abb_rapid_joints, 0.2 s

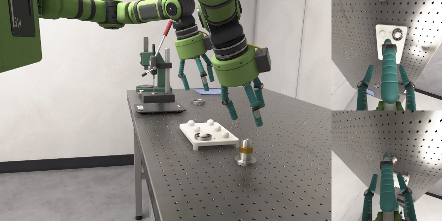R joints 88 29 -98 96 -113 61 -42, 575 -38 161, 43 22 -88, -78 -40 -48, 60. L joints 84 49 -85 104 69 -84 -5, 542 226 183, 31 6 -95, -82 -49 -30, 78. Torso joints 856. Camera 291 -625 310, 16 96 -23, 99 -17 0
T_ROB_R: MoveAbsJ [88.5,28.6,-97.8,96.5,-113.3,61.0,-42.3], vmax, fine, tool0;
T_ROB_R: g_MoveTo 60.5;
T_ROB_L: MoveAbsJ [83.9,49.3,-84.7,104.4,69.3,-84.2,-4.6], vmax, fine, tool0;
T_ROB_L: g_MoveTo 78.0;
Set_torso [856.5];

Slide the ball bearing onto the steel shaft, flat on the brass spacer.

T_ROB_R: MoveAbsJ [91.5,41.9,-97.1,109.0,-110.7,63.0,-44.4], vmax, fine, tool0;
T_ROB_L: MoveAbsJ [80.7,51.4,-87.7,107.8,62.0,-74.2,-21.7], vmax, fine, tool0;
Set_torso [857.9];
